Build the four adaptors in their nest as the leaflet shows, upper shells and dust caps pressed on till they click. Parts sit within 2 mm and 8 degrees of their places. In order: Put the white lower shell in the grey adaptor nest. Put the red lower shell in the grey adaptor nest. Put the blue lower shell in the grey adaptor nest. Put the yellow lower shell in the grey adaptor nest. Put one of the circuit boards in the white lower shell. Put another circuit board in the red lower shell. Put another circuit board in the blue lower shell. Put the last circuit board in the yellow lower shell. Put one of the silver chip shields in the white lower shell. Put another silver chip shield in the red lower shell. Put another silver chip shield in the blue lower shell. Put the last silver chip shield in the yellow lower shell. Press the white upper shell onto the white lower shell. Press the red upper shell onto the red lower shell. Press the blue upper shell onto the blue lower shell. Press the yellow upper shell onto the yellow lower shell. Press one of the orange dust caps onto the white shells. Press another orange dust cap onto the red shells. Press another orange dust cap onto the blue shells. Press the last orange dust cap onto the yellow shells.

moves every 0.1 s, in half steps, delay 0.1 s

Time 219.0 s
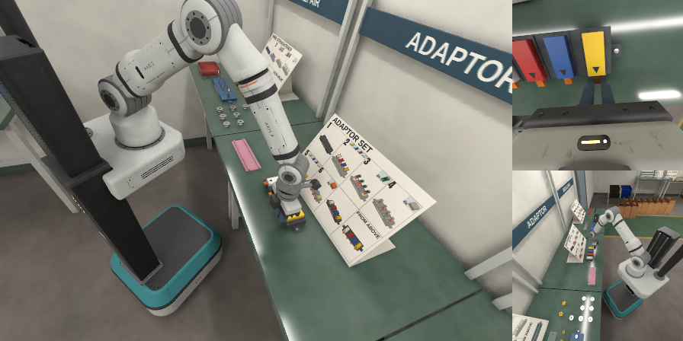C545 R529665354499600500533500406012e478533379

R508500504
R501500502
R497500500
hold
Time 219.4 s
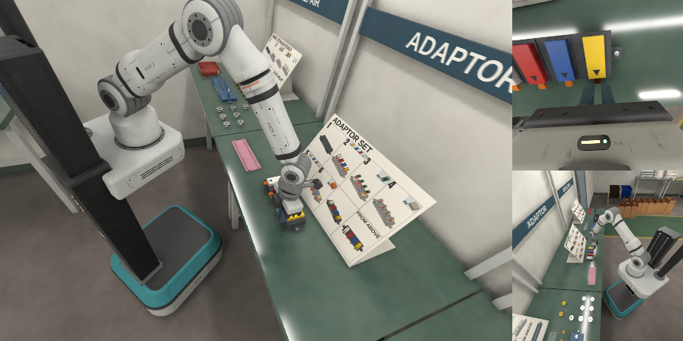C545 R530665355499600500533500406012e478533380

hold
hold
hold
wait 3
R500500500500500500514
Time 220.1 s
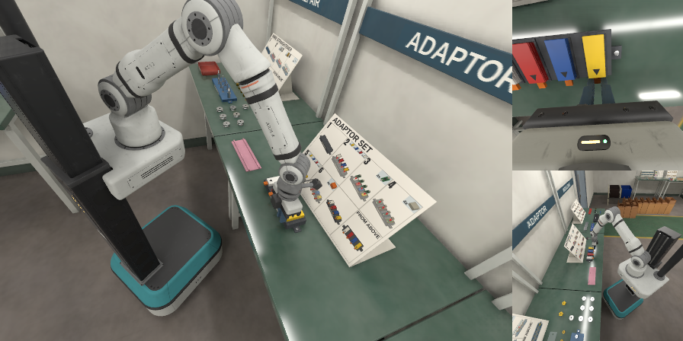C545 R530665355499600500533500406012e478533379

R500500500500500500508
hold
hold
R500492500
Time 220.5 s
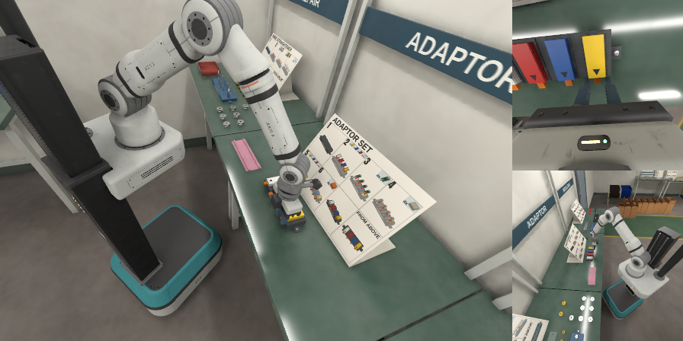C545 R530665355499600500533500406026e478533379

R500478500
R497450500500500500526
R496420498
R488400494
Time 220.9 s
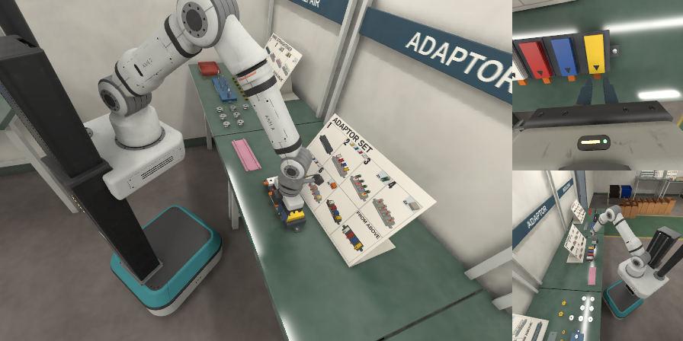C545 R530658355499600500533500406021e476530380

R478394492
R472406492
R472428492
R481458492
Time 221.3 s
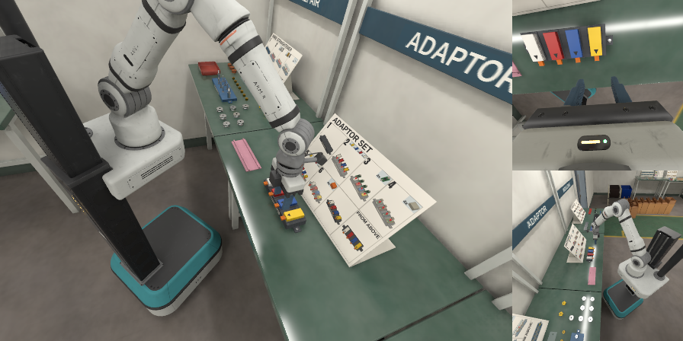C545 R525638353500600500533500406050e464517384

R489486493
R493504498
R497508500
hold
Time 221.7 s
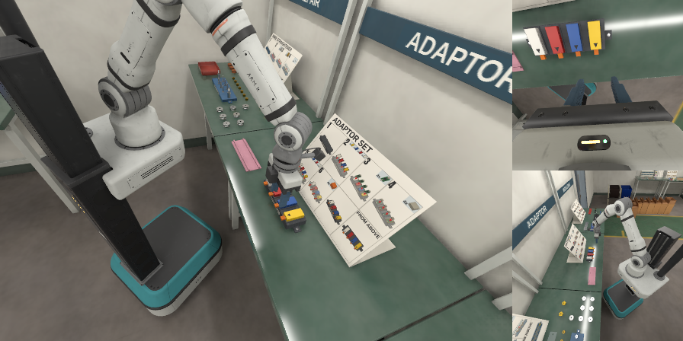C545 R523635352499600500533500406050e461514384

hold
hold
hold
hold
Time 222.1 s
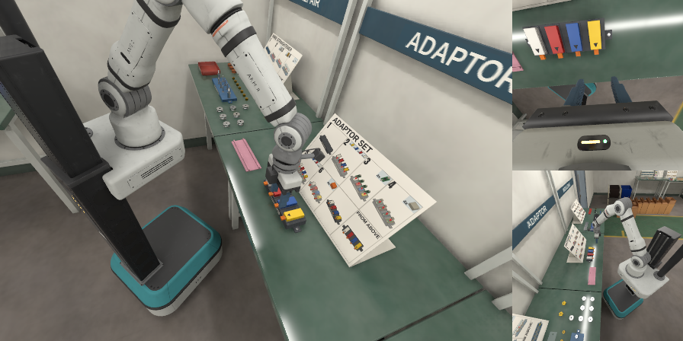C545 R523635352499600500533500406050e461514384

hold
hold
hold
hold
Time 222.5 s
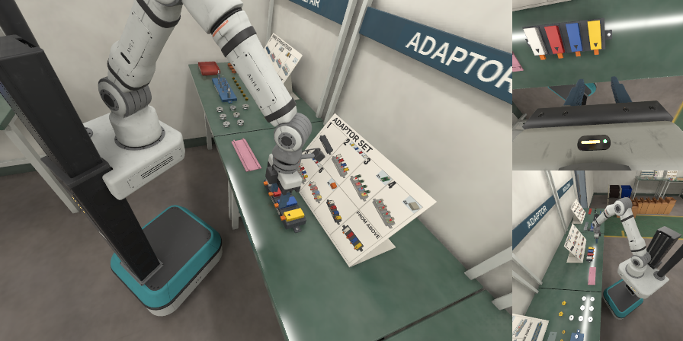C545 R523635352499600500533500406050e461514384

done
